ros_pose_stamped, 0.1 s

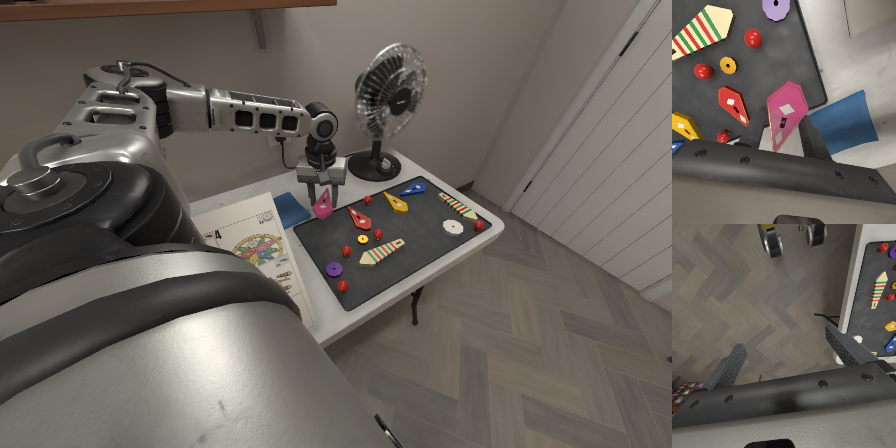R 384 -121 1139, 0 0 -100, 0 100 0, 110. L 386 441 854, 1 0 -100, -66 75 0, 44. Base. Head 49 46. Camera 93 61 1264, 46 52 -72, 75 -66 0
right_pose: {position: {x: 0.3845, y: -0.1205, z: 1.1385}, orientation: {x: 0.000, y: -1.000, z: 0.000, w: 0.000}}
right_gripper: {position: 0.1100}
left_pose: {position: {x: 0.3856, y: 0.4412, z: 0.8543}, orientation: {x: -0.355, y: 0.935, z: -0.001, w: 0.004}}
left_gripper: {position: 0.0442}
base: {forward: 0.0000, left: 0.0000, turn_left: 0.000}
head: {pan: 0.849, tilt: 0.800}

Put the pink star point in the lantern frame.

right_pose: {position: {x: 0.3844, y: -0.1205, z: 1.1383}, orientation: {x: 0.000, y: -1.000, z: 0.000, w: 0.000}}
left_pose: {position: {x: 0.3552, y: 0.4742, z: 0.8556}, orientation: {x: -0.343, y: 0.939, z: -0.001, w: -0.001}}
left_gripper: {position: 0.0342}
base: {forward: 0.0003, left: 0.0000, turn_left: 0.000}
head: {pan: 0.848, tilt: 0.800}
